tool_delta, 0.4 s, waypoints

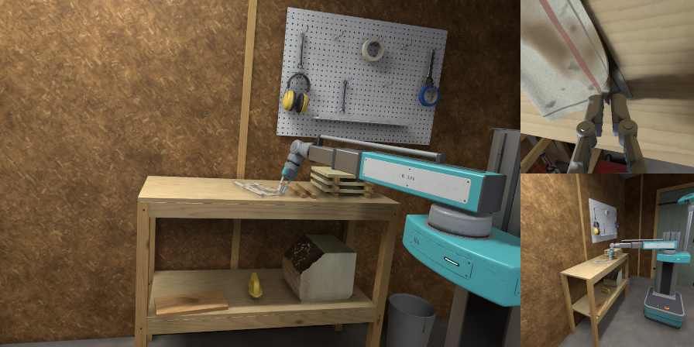R 121 338 1534, -33 94 -1, 94 33 6, 7. Camera 1242, 1 17 98, 100 -8 0

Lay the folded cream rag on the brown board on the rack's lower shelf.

R500500502497503499509
